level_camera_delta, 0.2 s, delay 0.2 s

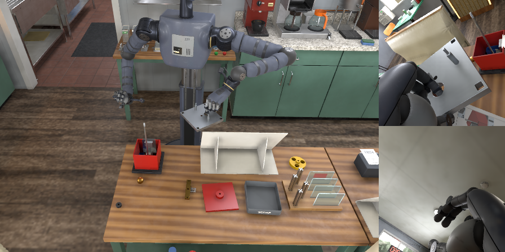R -382 986 1340, -9 -2 -100, 3 -100 1, 26, tips 15 26 124, 24 68 125, 7 67 125, -10 40 66, -21 40 59. L 118 873 1126, -12 99 -8, 82 15 55, 14, tips 14 -27 124, 15 -68 125, 6 -45 63, -10 -43 56, -22 -42 51. Base. Camera 2000, 1 65 76, 100 -1 0

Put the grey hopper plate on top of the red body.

R499502496500500500501t500500500i500500500m500500500r500501500l500500500 L498501496500500500486t505464484i507537482m500501500r500501500l501500500 B501500500
